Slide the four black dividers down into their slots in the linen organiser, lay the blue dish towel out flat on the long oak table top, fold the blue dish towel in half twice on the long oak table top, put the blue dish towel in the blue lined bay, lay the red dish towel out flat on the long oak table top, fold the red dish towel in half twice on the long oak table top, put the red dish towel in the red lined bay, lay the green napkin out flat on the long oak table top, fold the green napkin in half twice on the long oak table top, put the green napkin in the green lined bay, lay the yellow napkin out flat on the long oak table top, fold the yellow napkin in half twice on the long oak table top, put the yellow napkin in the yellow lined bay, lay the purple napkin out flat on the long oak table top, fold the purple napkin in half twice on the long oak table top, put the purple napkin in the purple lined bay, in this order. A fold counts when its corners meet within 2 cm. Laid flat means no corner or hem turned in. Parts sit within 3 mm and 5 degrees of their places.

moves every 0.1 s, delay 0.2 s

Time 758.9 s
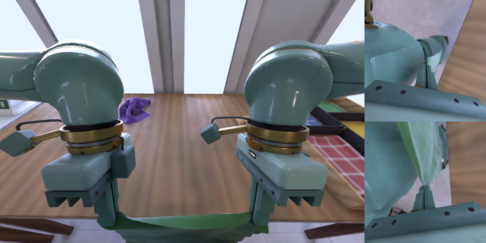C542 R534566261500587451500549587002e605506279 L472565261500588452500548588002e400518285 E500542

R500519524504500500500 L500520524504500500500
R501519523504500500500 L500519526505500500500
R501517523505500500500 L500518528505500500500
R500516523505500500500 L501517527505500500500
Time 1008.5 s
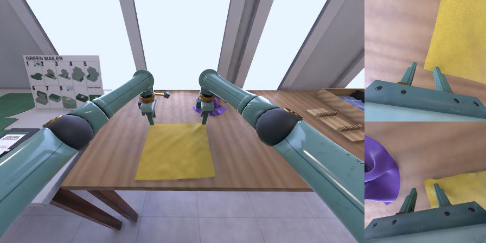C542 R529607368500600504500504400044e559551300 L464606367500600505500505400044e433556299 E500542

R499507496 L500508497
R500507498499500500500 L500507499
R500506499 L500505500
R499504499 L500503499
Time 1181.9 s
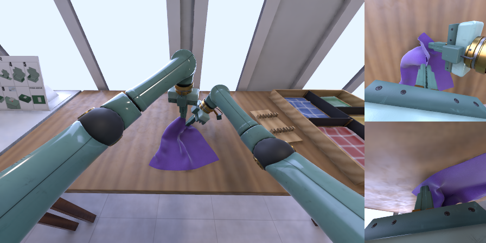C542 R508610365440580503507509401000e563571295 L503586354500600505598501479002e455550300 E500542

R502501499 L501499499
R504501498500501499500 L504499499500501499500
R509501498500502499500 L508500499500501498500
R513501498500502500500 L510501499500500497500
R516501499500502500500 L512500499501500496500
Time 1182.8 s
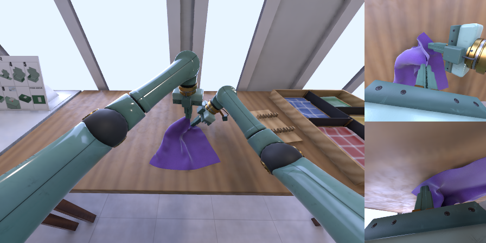C542 R515610364440580506502509400000e569575293 L510587353506600505598495479002e458550299 E500542

R517502499500503499500 L513501500500500497500
R517502500500503500500 L514501500500500496500
R517502500500503500500 L513502500501500496500
R517502500500503498500 L511502499501500496500
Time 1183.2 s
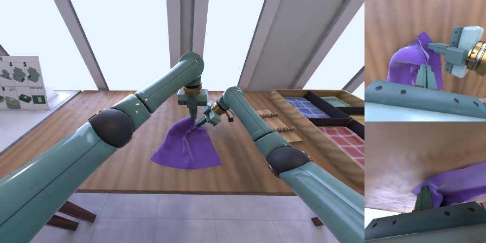C542 R522610364440580508498509400000e574577291 L515588353511599505597490479002e462550298 E500542

R517502500499503497500 L510502499500500497500
R517502500499503498500 L510502499500500497500
R517502500500504498500 L510503500500500497500
R518502500500504497500 L509503500500500497500
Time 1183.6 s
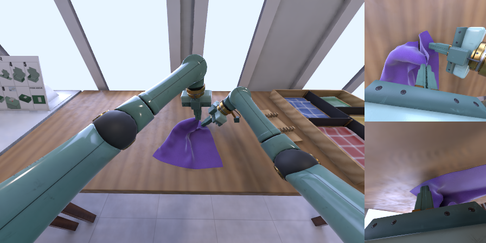C542 R528610365442581510494509401000e579578290 L520589353516599505597485479002e464550298 E500542

R517502500500503497500 L509503500500500496500
R517502500500503498500 L509503501500500496500
R517502500500504498500 L509504501500500497500
R517502500500504498500 L509503501500500497500
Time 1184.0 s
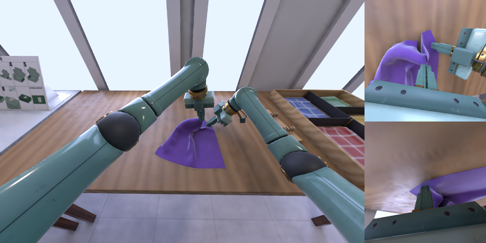C542 R535610365445582514489509401000e583578289 L524590353521598505596480479002e466551297 E500542

R516502500499503498500 L508503500500500497500
R512502500499502498500 L505502500
R509502500 L503502500501500499500
R505502500500501499500 L502500500
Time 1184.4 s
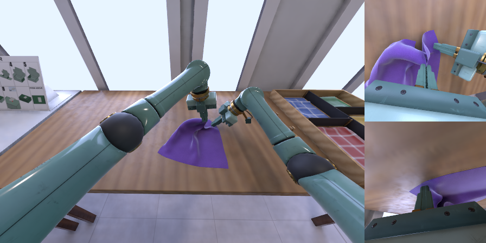C542 R542610365447583516485509402000e586578287 L528592353525597505595477479002e468551296 E500542

L501500500500500499500
hold
hold
hold
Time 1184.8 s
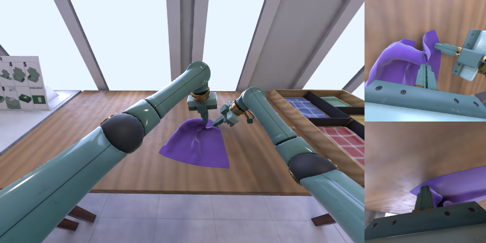C542 R543610365448584516483509402000e587578287 L529593354526596505595476479002e468551296 E500542

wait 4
R502502500 L501500500
R504502500500501499500 L502502499500501500500
R506502500500502498500 L504503497501502500500
R507502500500502498500 L505505496501503499500
R508502500500502498500 L505506496501504499500
R509502501500503498500 L505506495501504499500
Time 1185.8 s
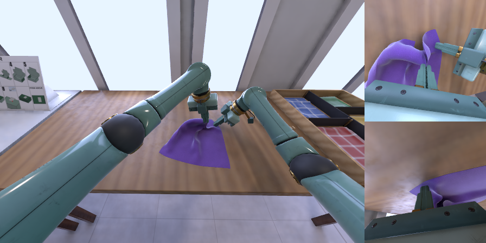C542 R544610365449584517482509402000e588578287 L529593353526596505594476478002e469552296 E500542

R509502500500503498500 L506506495501504499500
R508502500500503498500 L505507496501504498500
R508502500 L504508496501503499500
R508502500499502499500 L503508496501503499500
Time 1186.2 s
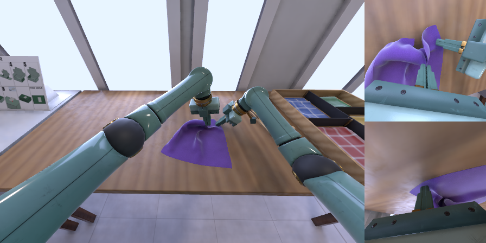C542 R547610365451585519479510403000e590578286 L532596351528596505593475472002e468555296 E500542

R508502500499503498500 L504506496501504499500
R508502500500503498500 L504507496501504499500
R508502500500502498500 L504507496501503500500
R508502500499502498500 L503507496501503500500
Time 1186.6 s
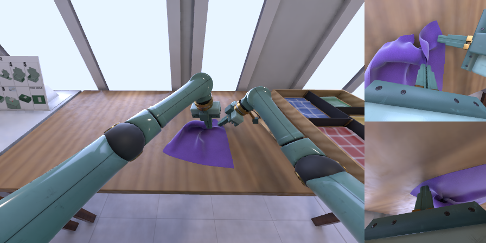C542 R550610366453586520476509403000e591578286 L533599350530595505590474467002e468558295 E500542

R507502500499503498500 L503507496501504500500
R507502500 L503507496501503499500
R505502500500502499500 L503505497500502499500
R504502500 L501503499
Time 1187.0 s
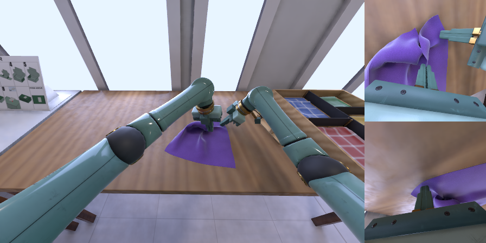C542 R553611366456587521472509404000e592578285 L535603348530595505589474461002e468560294 E500542

hold
hold
hold
L500500500501500500534
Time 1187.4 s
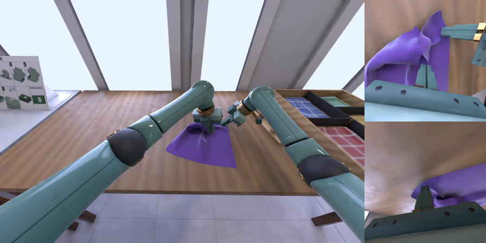C542 R554611366456587522471509405000e593578285 L536604347531595505588473460002e468561294 E500542

hold
hold
L500500499
hold
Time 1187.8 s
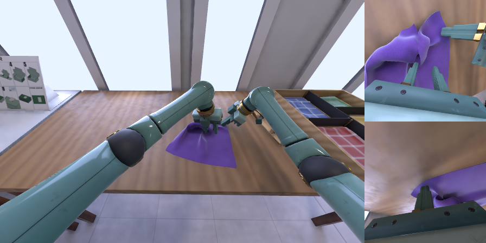C542 R554611366456587522471509405000e593578285 L536604347531595505588474460036e468562294 E500542

hold
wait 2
L500498500500501501500
L499495500
L498491500501502501500
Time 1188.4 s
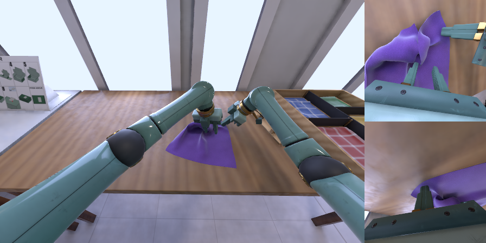C542 R554611366456587522471509405000e593578285 L536605347531595505588474459036e467562294 E500542

L497487500501503501500
L497485500501504501500
L497486500501504501500
L496487501501504502500
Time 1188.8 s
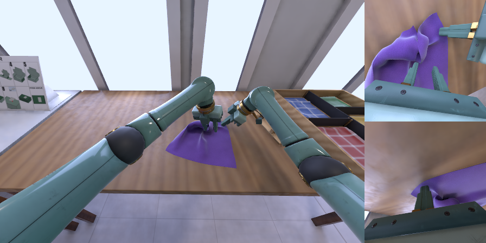C542 R554611366457587522471509405000e593578285 L535600347529595505586476456036e467560295 E500542

L496488502501505502500
L495490503503508502500
L493493505504512502500
L492495506505515502500
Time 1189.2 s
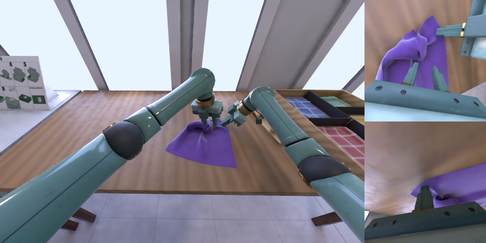C542 R554611366456587522471509405000e593578285 L533595348527596505583479449036e467557296 E500542

L492498507506516501500
L491499508506517501500
L490500509506517502500
L491499510506516502500
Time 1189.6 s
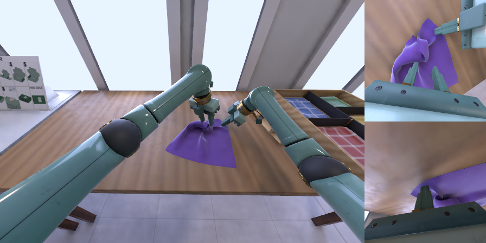C542 R554611366456587522471509405000e593578285 L529593351527596507570486430036e466556296 E500542

L491499510506516502500
L491498510506516502500
L491498509506516502500
L491498509506516502500
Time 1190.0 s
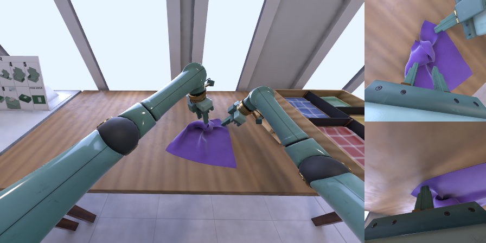C542 R554611366457587522471509405000e593578285 L525593355526596509550494414036e465554297 E500542

L491499509506517501500
L491499509506517501500
L491500509506516502500
L491500509506516502500
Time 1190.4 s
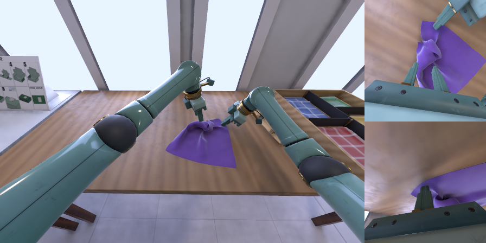C542 R554611366457587522471509405000e593578285 L521592359526596511526503404036e463553297 E500542

L491500509506516502500
L491499509506516502500
L491499508506515501500
L494499506504511501500
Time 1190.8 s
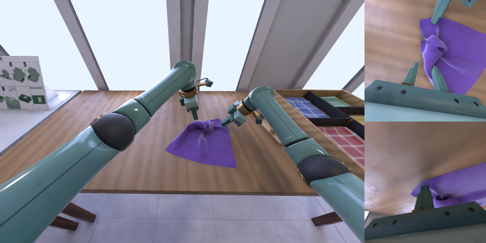C542 R554611366457587522471509405000e593578285 L518592364526596513502513401036e462552298 E500542

L497500504502506501500
L499499502501503500500
L500499500501501500500
hold
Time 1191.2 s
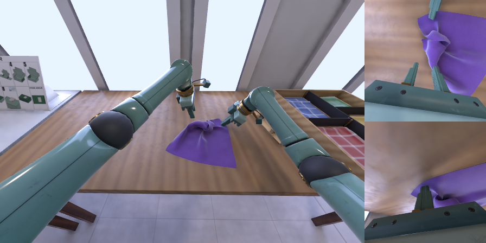C542 R554611366457587522471509405000e593578285 L515592366527595514487518402036e461551298 E500542

hold
hold
R500502499 L499500499 B500499500
R499502498 L498500498 B502498500
R499502496 L498500497 B503498500
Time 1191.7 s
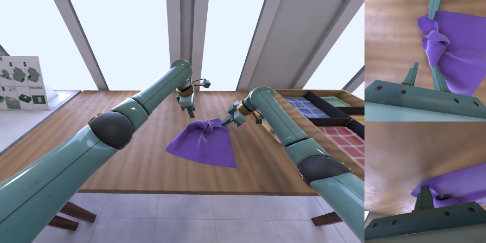C542 R554611366457587522471509405000e593578285 L515592366527595514487518403036e461552298 E500542

R498502496 L497500496 B504497500
R496502494 L495499494 B505496500
R495502493 L495500493 B507495499
R495502492 L494500492 B508494499
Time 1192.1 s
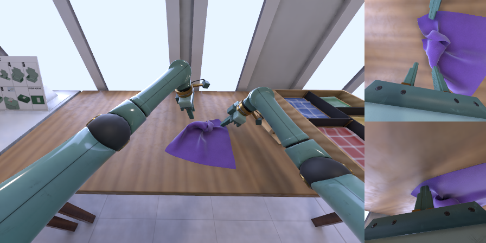C542 R553611365457587522471510405000e594578284 L514592365527595514487518403036e459554299 E500542

R494502491 L494500492 B509493500
R493502490 L493499491 B509492500
R492502489 L492500490 B510492500
R492502488 L491500488 B511492500
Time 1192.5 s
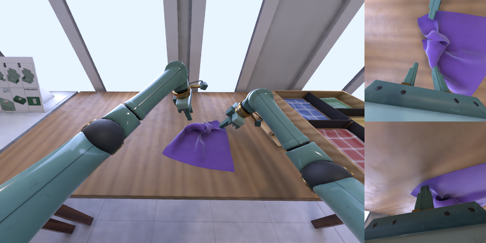C542 R551611362457587522470510405000e595580282 L512592362527595514487519403036e453558299 E500542

R491502488 L490500488 B512491500
R491502488 L491500488 B512490500
R490502488 L491500488 B513490499
R490502487 L490500487 B513490499
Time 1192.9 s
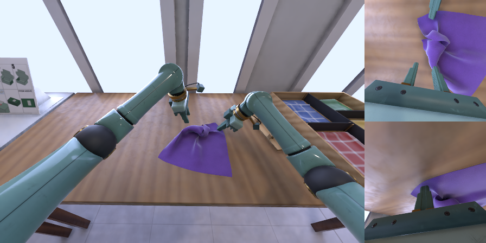C542 R547611357457587522470510405000e596582280 L508592357527595515487519403036e446563298 E500542

R490502487 L489500488 B513490500
R491502487 L490500487 B513490500
R490502487 L490500487 B513490499
R490502487 L490500488 B513490499
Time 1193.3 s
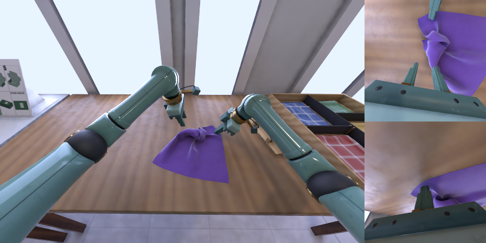C542 R542611352457587522471510405000e597584278 L503592351527595515487519403036e439566297 E500542

R491502488 L490500488 B512491500
R492502489 L491500488 B512491500
R492502488 L491500489 B511491500
R492502489 L492500490 B510492500
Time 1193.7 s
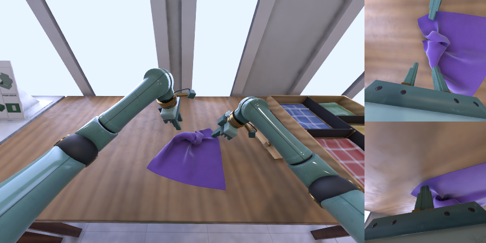C542 R538611346457587522470510405000e598586276 L499592346527595515487519403036e432568296 E500542

R493502490 L493499490 B510492499
R493502491 L493499491 B509493499
R495502492e497505498 L494500492 B508494500
R495502493 L494500493 B507495500
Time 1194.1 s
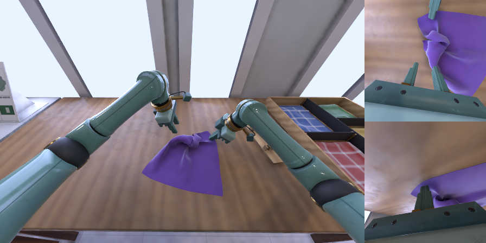C542 R535611342457587522471510405000e599587275 L495592342527595515487519403036e427569295 E500542

R495502494 L496500495 B506495500
R497502495 L497500496 B505496500
R498502496 L498499496 B503497500
L498499497 B502499500
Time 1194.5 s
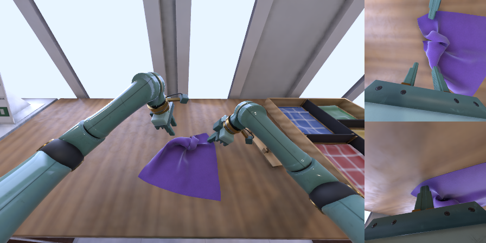C542 R532610339457587522471509405000e598588274 L493592339527595514487518403036e424570294 E500542

hold
L499500500
hold
hold
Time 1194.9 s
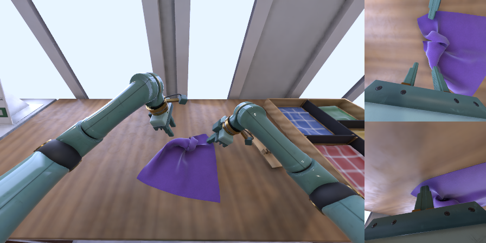C542 R531610338457587522471509405000e598588274 L492592337527595514487518403036e422570293 E500542

R500500500500500500500 L501501500499502500464
L503502501498504500500
L505504503496507501500
L508505504494511501500
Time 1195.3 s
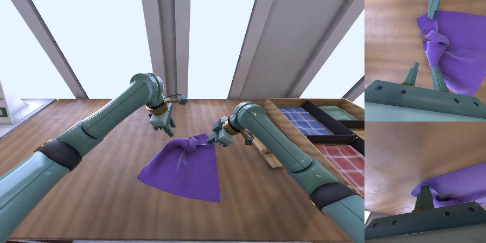C542 R531610338457587522470509405000e598588274 L492593338527595513485517403018e423570293 E500542

L509506505493513501500
L509507505494513502500
L508507505494512502500
L508507505493512501500
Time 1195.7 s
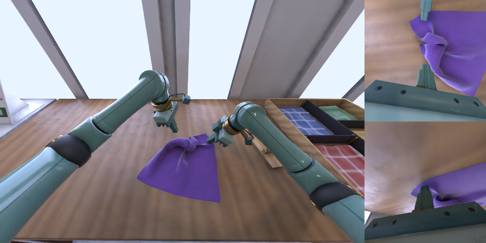C542 R531610338457587522470509405000e598588274 L496595340526596499469508405000e429568295 E500542

L508507506493513501500
L508507506494513502500
L508506506494512502500
L508506506494512501500
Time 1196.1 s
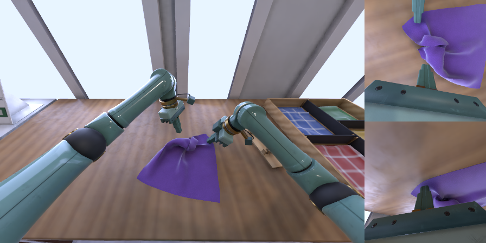C542 R531610338457587522470509405000e598588274 L499599342523596484451497413000e439564298 E500542

L508506506494512501500
L508506506495511501500
L506503504497508501500
L502501501499504501500e538469492
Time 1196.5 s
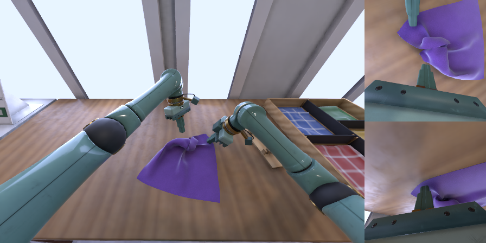C542 R532610338457587522470509405000e598588274 L503602345517594470436487424000e455557299 E500542

L499500500500502501500e523480494
hold
L500500501
hold
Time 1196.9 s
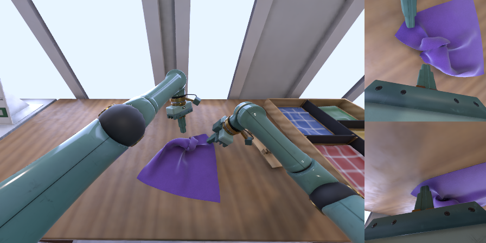C542 R531610338457587522470509405000e598588274 L503602345514593466431485429000e470545296 E500542

L501500500
L503501500501498500500e486516504
L503501500502495501500e472530506
L502502499505491501500e467534505
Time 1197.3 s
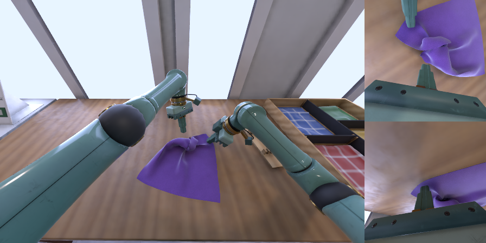C542 R531610338457587522470509405000e598588274 L504602345514593467431485429000e471545296 E500542

L504503497506488501500
L505503496506486501500
L506504497507485502500
L506503497507485502500
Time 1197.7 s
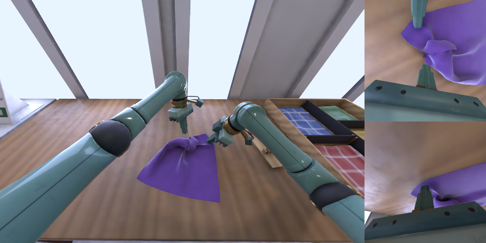C542 R532611338457587522471509405000e598588274 L506604345516596477443490419000e458558298 E500542

L507502496507486501500
L506503497507486501500
L505504497507485501500
L505504497507485501500
